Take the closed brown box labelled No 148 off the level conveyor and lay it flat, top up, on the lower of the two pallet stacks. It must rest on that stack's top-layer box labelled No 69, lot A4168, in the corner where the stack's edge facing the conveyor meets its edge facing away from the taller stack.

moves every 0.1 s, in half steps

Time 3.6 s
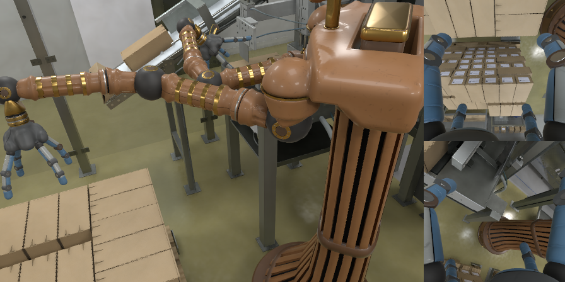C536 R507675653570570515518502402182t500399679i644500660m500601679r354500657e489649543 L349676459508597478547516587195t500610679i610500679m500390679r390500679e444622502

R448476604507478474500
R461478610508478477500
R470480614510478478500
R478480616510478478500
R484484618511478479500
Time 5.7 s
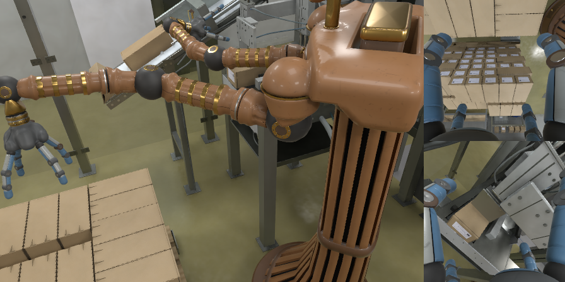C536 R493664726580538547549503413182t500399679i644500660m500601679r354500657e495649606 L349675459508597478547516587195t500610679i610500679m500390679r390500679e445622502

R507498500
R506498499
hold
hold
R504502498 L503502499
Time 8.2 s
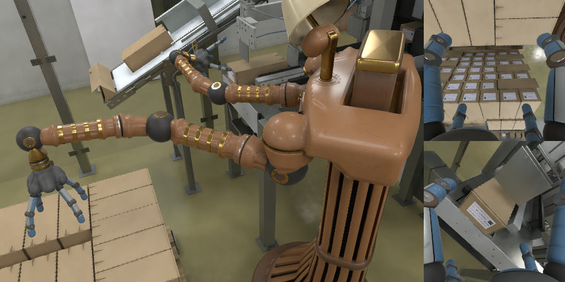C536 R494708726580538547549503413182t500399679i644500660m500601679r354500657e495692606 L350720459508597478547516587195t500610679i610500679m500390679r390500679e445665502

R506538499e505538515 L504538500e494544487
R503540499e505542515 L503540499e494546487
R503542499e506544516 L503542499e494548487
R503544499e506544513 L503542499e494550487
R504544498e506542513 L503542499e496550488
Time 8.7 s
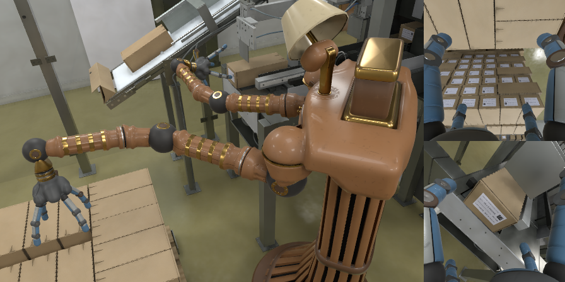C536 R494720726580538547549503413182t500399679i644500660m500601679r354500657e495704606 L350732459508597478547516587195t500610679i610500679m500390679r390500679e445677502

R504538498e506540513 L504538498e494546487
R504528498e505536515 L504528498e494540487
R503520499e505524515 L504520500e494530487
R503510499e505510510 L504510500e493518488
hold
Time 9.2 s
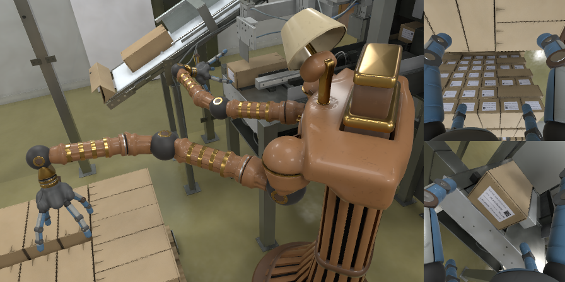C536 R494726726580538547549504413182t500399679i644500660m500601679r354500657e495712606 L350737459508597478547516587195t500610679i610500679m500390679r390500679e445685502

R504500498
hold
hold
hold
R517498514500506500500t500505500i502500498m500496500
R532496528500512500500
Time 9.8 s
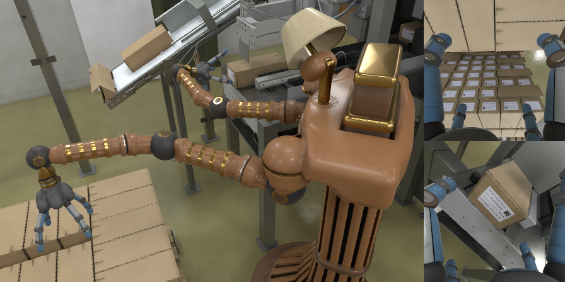C536 R495726727581538545548503412181t500400679i643500660m500600679r354500657e496711608 L350738459508597478547516587195t500610679i610500679m500390679r390500679e445685502

R547496537500514500500t500505500
R551498535500512500500m500496500
R544498523t500502500
R531498510502502501500m500496500
R526500504t500503500m500496500
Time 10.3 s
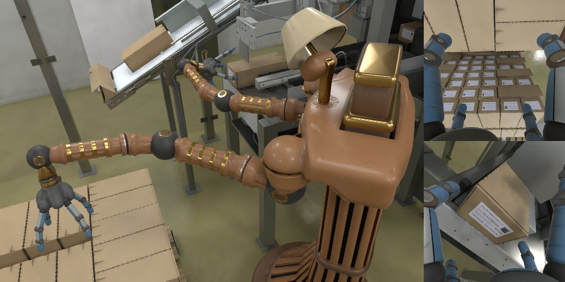C536 R505726734584537538540503408169t500405679i642500661m500594679r354500657e500710618 L350738459508597478547516587195t500610679i610500679m500390679r390500679e445685502

R527500506t500503500m500496500
R527502506t500503500m500496500
R525500506t500503500m500496500
R521500504t500503500m500496500
R517498504t500503500m500496500
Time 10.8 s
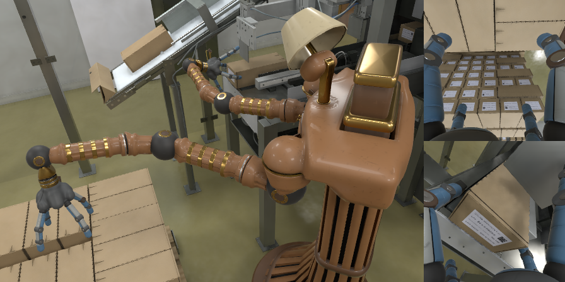C536 R511726736584537538540504408159t500410679i642500661m500589679r354500657e500712617 L350738459508597478547516587195t500610679i610500679m500390679r390500679e445685502

R513498501t500503500m500496500
R512498500t500503500m500496500
R507498500t500503500m500496500
R507498500t500503500m500496500
R507498500t500503500m500501500
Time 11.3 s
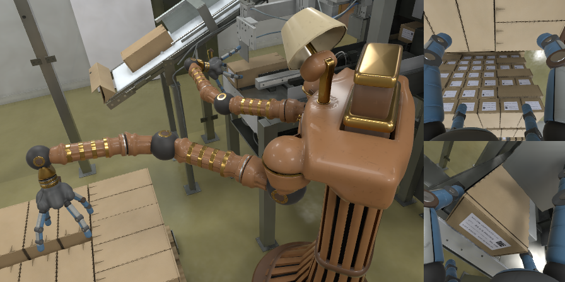C536 R513726737584537539540504408151t500414679i642500661m500585679r354500657e500712616 L350738459508597478547516587195t500610679i610500679m500390679r390500679e445685502

Rt500503500
Rt500503500
R506498499t500504500
Rt500506500m500489500r501500501
Rt500520499i500501500m500468498r506500505
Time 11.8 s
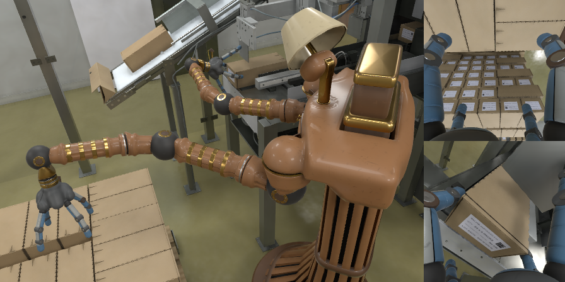C536 R514726737584537539540504409146t500418679i642500661m500584679r354500658e500712616 L350738459508597478547516587195t500610679i610500679m500390679r390500679e445685502

R502498497t500533496i496500503m500449492r508500506
R496494495t500537495i493500506m500446490r508500506
R488492492t500539494i492500506m500446489r508500506
R472488484500498500500i494500504m500446488r508500506
R453486473500496500500i495500503r508500505
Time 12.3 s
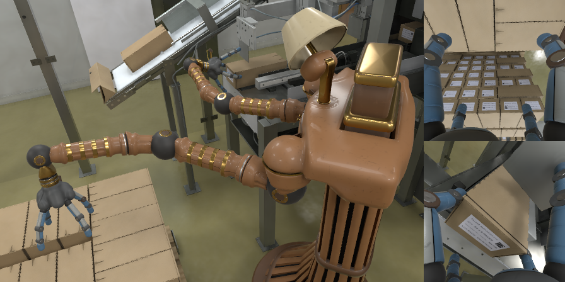C536 R511726736584538539541503409142t500420679i632500669m498582679r367500667e500712616 L350737459508597478547516587195t500610679i610500679m500390679r390500679e445685502

R434486458501492498500i495500503m502445488r508500505 L500500496
R425488450503488499500i493500504r508500505
R423490442502486501500i493500504r508500505
R431492437502486501500i494500504m504445488r509500505 L504500498
R444494443502486501500i495500503r509500504
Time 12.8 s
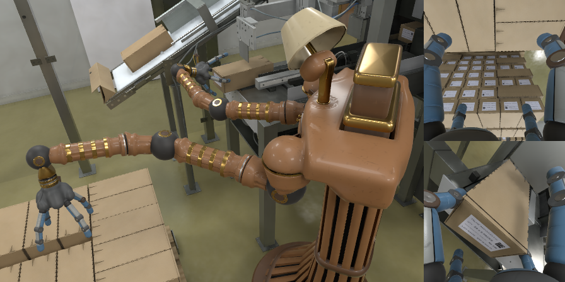C536 R492726723579537548551503414141t500420679i624500674m498582679r379500674e494712604 L350738459508597478547516587195t500610679i610500679m500390679r390500679e444685502

R459496453502488501500
R472498466503492499500i499500500r504500502
R481498478503494499500
R490496489i499500500
R496496495500498500500i497500501
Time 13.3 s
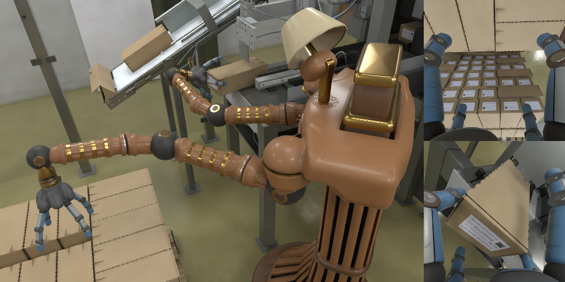C536 R486726717577537552555504417141t500420679i620500675m499581679r384500677e491714595 L350738459508597478547516587195t500610679i610500679m500390679r390500679e445685502

hold
Ri497500501 L503498499
Rt500529497i498500501m502458494
Rt500510500i501500500m500485500
R499498497t500499500m500501500
R501498498499498502500t500499500m500501500
R503496499497498505500t500499500m500501500
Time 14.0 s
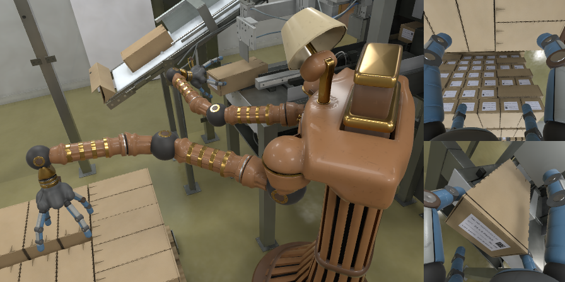C536 R486726717576538553555504417147t500418679i619500676m500584679r384500677e491714594 L350738459508597478547516587195t500610679i610500679m500390679r390500679e445685502

R506494502491500511500t500499500m500501500 L504498498
R513492506485504519500t500494500i505500497m500506500r494500497 L504498498
R520488510480506528500t500489500i515500491m500510500r484500491
R527486513477506533500i520500487m501509500r483500491
R536486518476506534500m501504500r484500490
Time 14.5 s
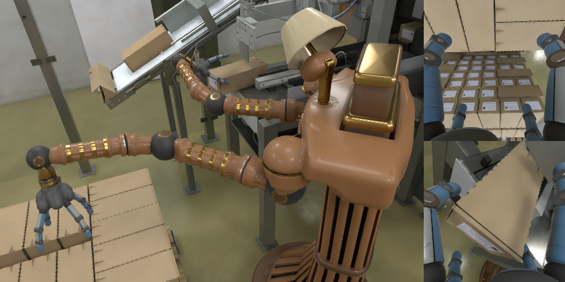C536 R489724719567562542552502414168t500407679i634500667m500594679r369500669e491701598 L350738459508597478547516587195t500610679i610500679m500390679r390500679e444685502

R543488522477508533500t500500499i513500490r485500490
R544494523482506524500i509500493m500499500r487500490
R539498520489502517500t500501500
R524498511i503500497
Rt500499500i501500499r497500497
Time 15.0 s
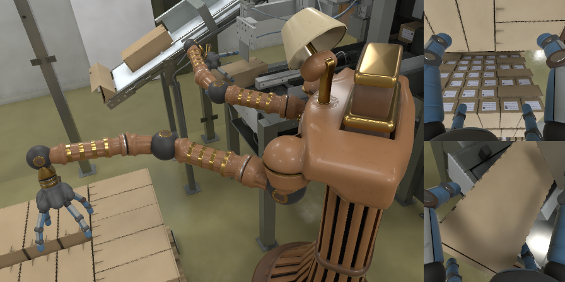C536 R498724724557576531549500413167t500407679i645500659m500593679r356500660e494690605 L350738459508597478547516587195t500610679i610500679m500390679r390500679e444685502

hold
hold
R508498503t500503500m500498500r498500498
R513498506t500505500m500495500
R517498506t500505500
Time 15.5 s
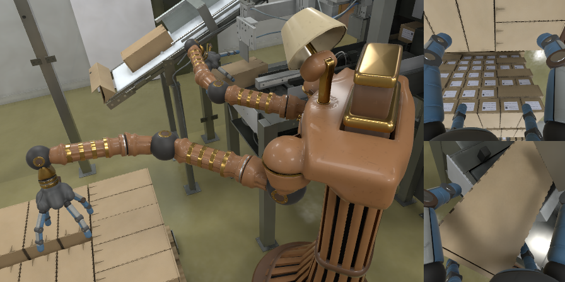C536 R499724725557576532548500413161t500410679i646500657m500591679r357500660e494690605 L350738459508597478547516587195t500610679i610500679m500390679r390500679e444685502

R516498505m500495500
R513498506t500502500m500495500 L503498499
R513498506m500495500
R512500503t500502500m500495500
R511500502t500503500m500495500
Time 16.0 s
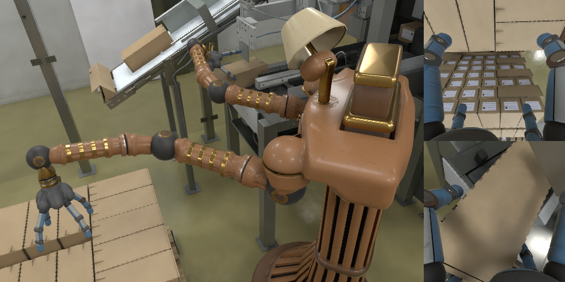C536 R502724726557576532549500413151t500413679i646500657m500584679r357500661e495690606 L350738459508597478547516587195t500610679i610500679m500390679r390500679e444685502

R508498503t500504500m500495500
R508498503t500504500m500500501
R508498503t500503500m501500500
R508498503t500500501m501500500
R507498500t500511500i497500503m500479499r499500499
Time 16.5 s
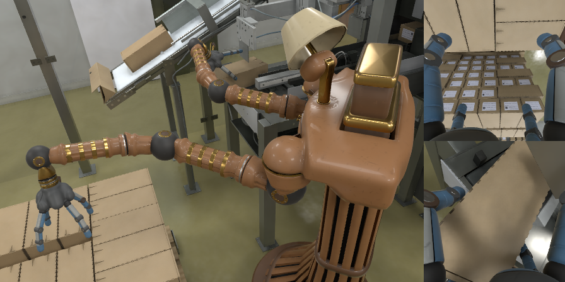C536 R504724727557576532548500413148t500416679i646500657m500584679r357500661e495690607 L350738459508597478547516587195t500610679i610500679m500390679r390500679e444685502

R507498500t500526498i493500506m500459495r502500502
Rt500538495i493500506m500445489r506500505
Ri492500506m501447489r508500506
Rt500539494i492500506m501445488r509500506
Ri492500506r507500505
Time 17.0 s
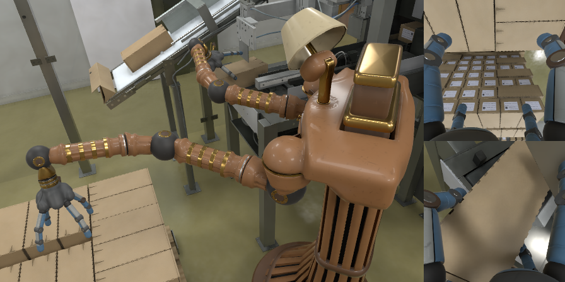C536 R504724727557576532549500413141t500420679i637500665m499580679r363500665e495690606 L350738459508597478547516587195t500610679i610500679m500390679r390500679e444685502

R503498499499502502500i492500505r508500506
R501496498497502505500i492500505
R499496497495500508500i492500505
R493494493492500512500i492500505m500444487
R486492489490500515500i492500504
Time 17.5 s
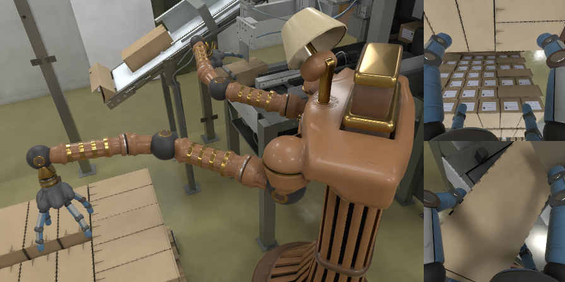C536 R503724727552580529548501412141t500420679i625500673m501580679r366500668e496687608 L350738459508597478547516587195t500610679i610500679m500390679r390500679e444685502

R477492483489500517500
R471492479490498515500 L501500498
R465492477491498511500i496500501m497445487 L502500497
R463492476492498509500
R467492477
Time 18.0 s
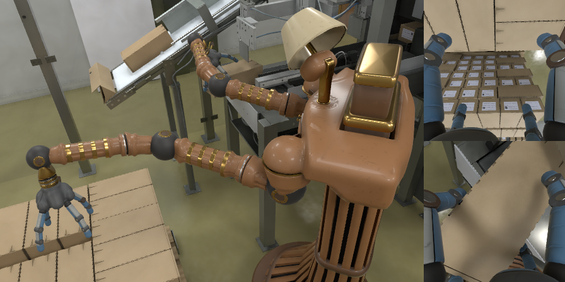C536 R495724723545586525547501412141t500420679i616500676m502580679r367500668e496682607 L350738459508597478547516587195t500610679i610500679m500390679r390500679e444685502

R467492477
R465488477496498502500m495445487 L504498498
R463482476498498499500
R466474476499498497500 L502500497
R469468478502498494500
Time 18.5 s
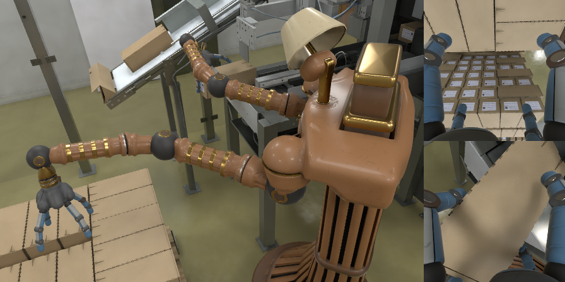C536 R485721717546585526548500412141t500420679i616500677m499580679r366500668e495682605 L350738459508597478547516587195t500610679i610500679m500390679r390500679e445685502

R474462481503500492500
R482466484504500490500
R494476491504500493500m500444487
Rm502444487
hold
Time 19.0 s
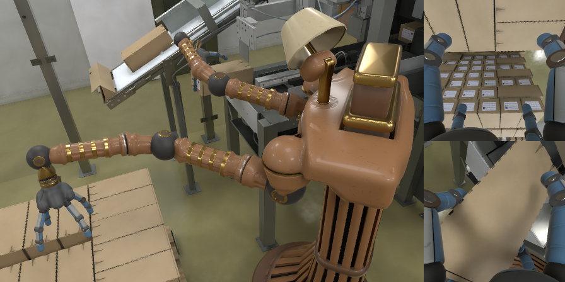C536 R481717715548583527548500412141t500420679i616500677m498580679r365499667e496681606 L350738459508597478547516587195t500610679i610500679m500390679r390500679e445685502

R503492495503500495500
R503490495504500493500
R500490496
R500490496504500493500
R502492497
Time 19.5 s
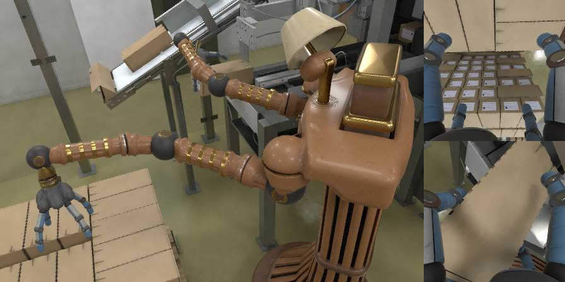C536 R481717715550582527548500412141t500420679i616500677m498580679r365500667e496681605 L350738459508597478547516587195t500610679i610500679m500390679r390500679e445685502

R499492494504500493500m503444487
R479490484505500492500
R455490474505500489500
R433492460506500487500
R425492447508498488500
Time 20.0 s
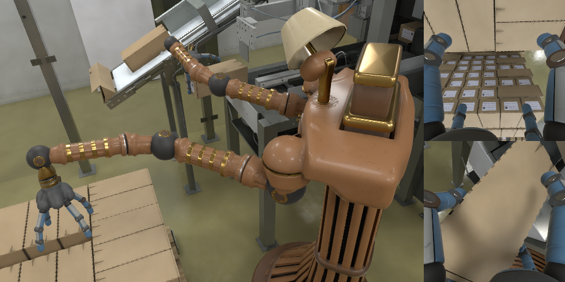C536 R470717709554579529548499412141t500420679i616500677m499580679r365500667e497682608 L350738459508597478547516587195t500610679i610500679m500390679r390500679e445685502

R419494427505486492500
R416498409503472495500
R418502398502458497500
R425506402503452495500
R435512411503448495500
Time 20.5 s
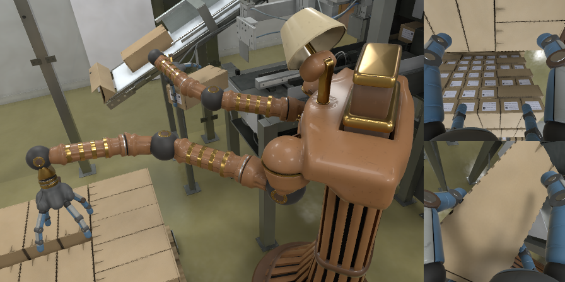C536 R447720687542578546574499433141t500420679i616500677m498580679r365500667e489685583 L350738458508597478547516587195t500610679i610500679m500390679r390500679e445685502

R441520422503446495500e486544377
R446524428505446496500e492544386
R451528436505446496500e501538398
R454530438504446498500e506530404
R456532439504446498500m504445487e511526412
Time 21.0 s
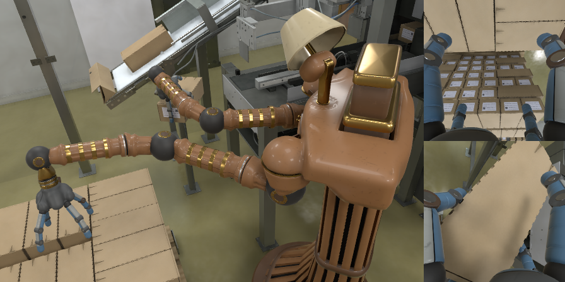C536 R431730670514579560598499479141t500420679i616500677m498580679r364500666e487693550 L349738459508597478547516587195t500610679i610500679m500390679r390500679e445685502

R458532443506448499500e511520419 L504494500e494498487
R459538445506448499500e512520429 Le494500487
R456532446506446499500e515506439
R457540444504446498500e514506448
R452538446504446500500e512502458 Le493506488
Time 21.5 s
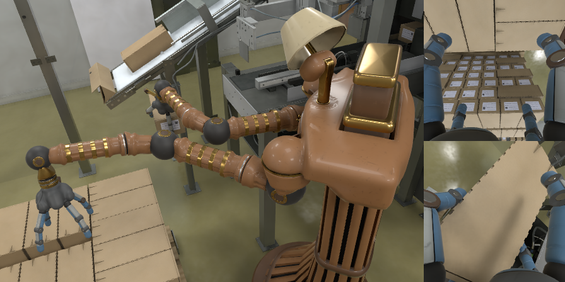C536 R417742655484579559595497530141t500420679i616500677m500580679r364501666e491693531 L349738459508597478547516587195t500610679i610500679m500390679r390500679e445684502

R451538447503448502500e509498470
R447542445503448502500e508496479
R444540446505446503500e505492489
R446546444502446504500e501500498
R445544448502446504500e495504511
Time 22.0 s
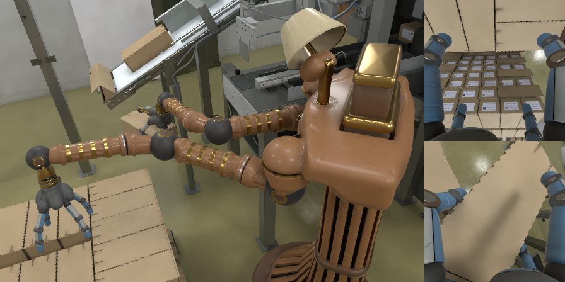C536 R400756639457580542568498573141t500420679i616500677m500580679r364501666e493689526 L349738459508597478547516587195t500610679i610500679m500390679r390500679e445685502

R442546449502446504500e490512522
R441548451501446506500e488518530
R440548450501446506500e484526540
R439548454501446506500e481534552
R438548456498444506500e480544565 Le494506487
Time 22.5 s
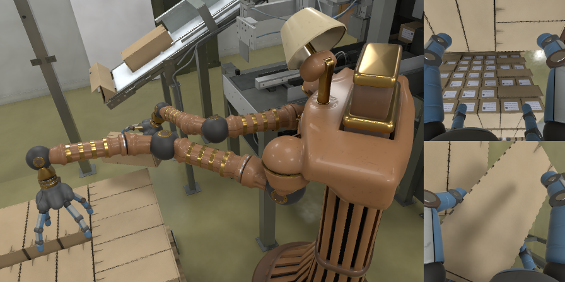C536 R382772626443581516524497597141t500420679i616500677m500580679r364501666e490693535 L350738459508597478547516587195t500610679i610500679m500390679r390500679e445685502

R436542459497444508500e482540576
R438540460497446508500
R437532462497448508500
R444534469496452507500
R456542477496460507500
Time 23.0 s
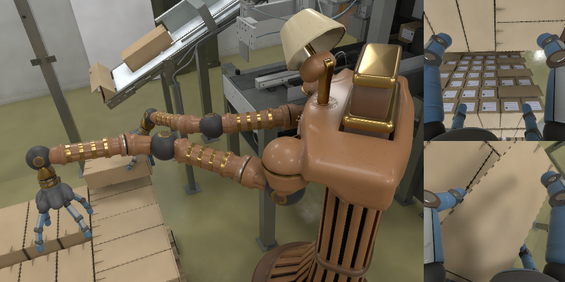C536 R364786615443582487477499597141t500420679i616500677m500580679r364501666e486704558 L350738459508597478547516587195t500610679i610500679m500390679r390500679e445685502

R472548484496472507500
R485548490496484507500
R496540495495492508500 L506496499
R502524497
R507514497
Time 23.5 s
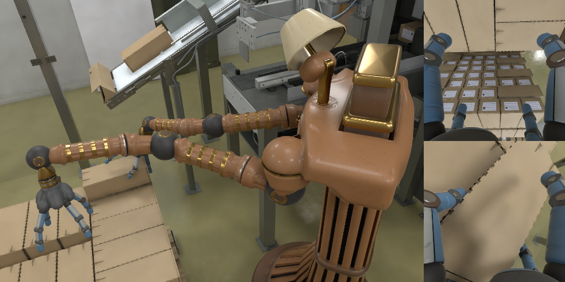C536 R360798613443580479466500594141t500420679i616500677m500580679r365501667e488715575 L350738459508597478547516587195t500610679i610500679m500390679r390500679e445685502

R506506499
R506502499502500501500m501445487
hold
R506494499
hold
hold
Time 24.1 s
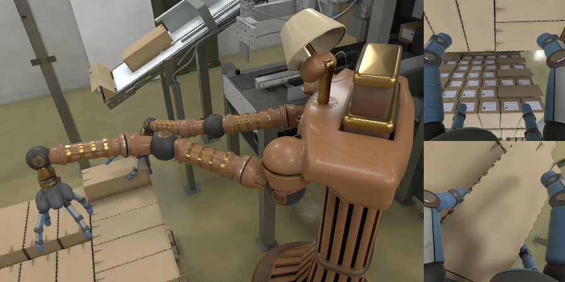C536 R360799613443579479466500594141t500420679i616500677m501580679r366501667e488716575 L350738459508597478547516587195t500610679i610500679m500390679r390500679e445685502

R504502498500500504500t500521499m500468497r502500501
R504504498t500502500m500497500r501500500
Rt500499500m500501500r501500500
R509500501t500499500m500501500r501500501
R512492503t500499500m499501500
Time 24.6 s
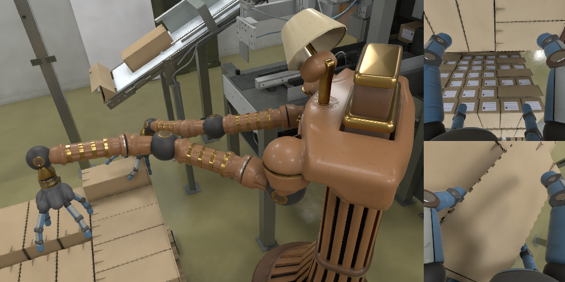C536 R360799613442578479466500594147t500417679i616500677m501584679r366501668e488716574 L350738459508597478547516587195t500610679i610500679m500390679r390500679e445685502

R518480505t500498500m499501500
R530458509t500492500i513500494m499506500r494499495
R538438510t500486500i521500489m499513500r493499494
R545422515500508500500t500484500i517500490m499519500r490499492
R550412518501516498500t500486500i516500489m500518500
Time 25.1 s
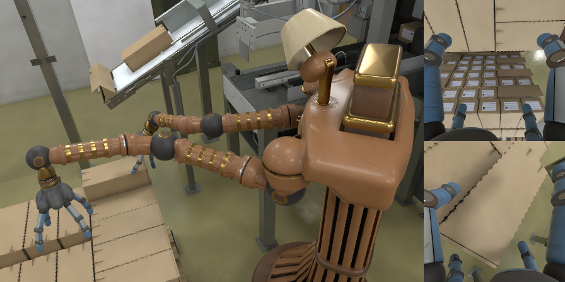C536 R366789615440577479467500594166t500407679i630500670m500593679r364500666e486706562 L350738459508597478547516587195t500610679i610500679m500390679r390500679e445685502

R553408517499522497500t500488501i512500491m500514500r491500493
R551410516499524497500i510500492
R541424514499524497500t500493499r497500497
R531440510501520498500t500498499i502500498
R517466506i505500496
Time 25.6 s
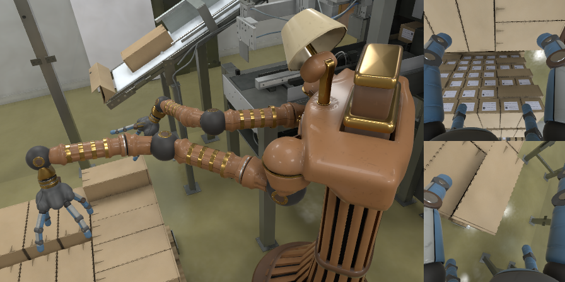C536 R379766620437577492488500599195t500390679i642500661m500610679r355500658e488691545 L350738458508597478547516587195t500610679i610500679m500390679r390500679e445685502

R507488504501504498500i505500496
hold
hold
hold
hold
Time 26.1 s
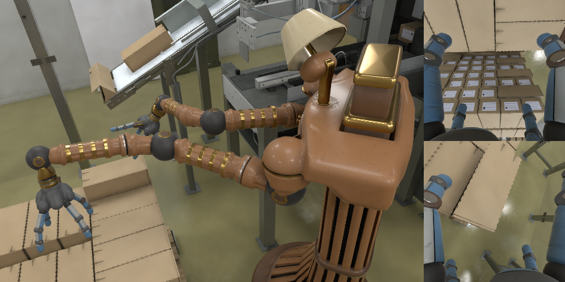C536 R379764620438578494490500599195t500390679i645500659m500610679r354500658e488690544 L350738459508597478547516587195t500610679i610500679m500390679r390500679e445685502

R503496499
hold
hold
hold
hold
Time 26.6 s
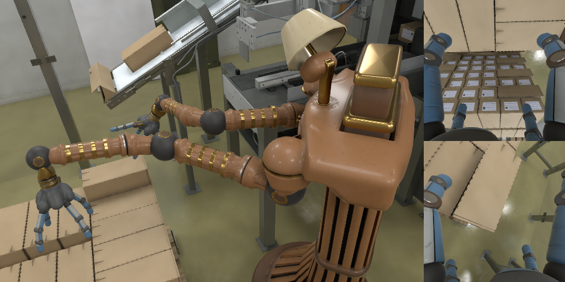C536 R379764620438578494490500599195t500390679i645500659m500610679r354500658e488690544 L350738459508597478547516587195t500610679i610500679m500390679r390500679e445685502

hold
hold
hold
hold
hold
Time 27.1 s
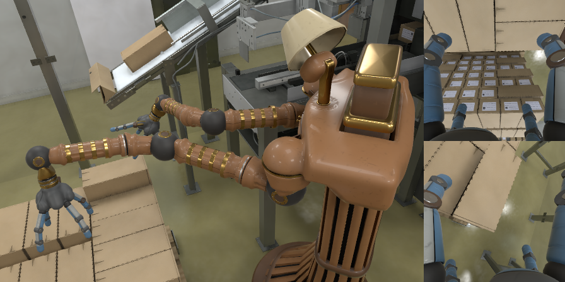C536 R379764620438578494490500599195t500390679i645500659m500610679r354500658e488690544 L350738458508597478547516587195t500610679i610500679m500390679r390500679e445685502

done
